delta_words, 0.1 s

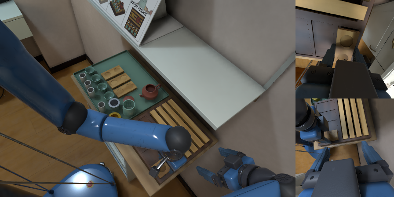R 239 614 181, -38 77 52, 81 0 59, 94. L 109 720 204, 1 100 0, 59 0 -81, 51. Base. Camera 778, 4 83 56, 100 -5 0

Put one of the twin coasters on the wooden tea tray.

R right 0 L down 1 close 4
